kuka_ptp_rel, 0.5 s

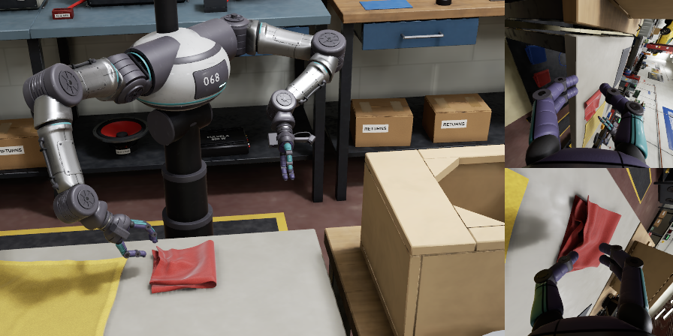R joints 146 65 -24 85 12 -53 -143, 279 -378 962, 33 61 -72, 12 73 68, 22, tips 0 -17 96, 8 16 97, -8 16 97. L joints 84 33 70 122 14 45 80, 351 -17 991, 59 -59 -55, 38 -39 84, 23, tips 0 18 96, 8 -17 96, -8 -17 97. Torso joints 404. Camera 1204 -1132 1760, -57 67 -47, 77 64 -2

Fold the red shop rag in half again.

R: PTP_REL {A1 -4.36, A2 -15.67, A3 5.25, A4 7.12, A5 -14.41, A6 8.93, A7 -7.05}
R: GRIP(22.9)
L: GRIP(23.4)
